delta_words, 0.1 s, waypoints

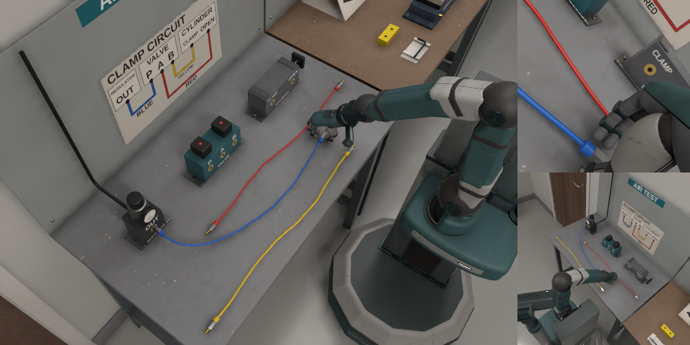R 183 1221 898, 5 100 7, -85 0 52, 27, tips 15 26 124, 21 68 125, 4 68 125. Base. Camera 1238, -1 85 53, 100 1 0

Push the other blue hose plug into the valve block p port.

R down 4 open 1t500500500i500500501m500499500 B501500500
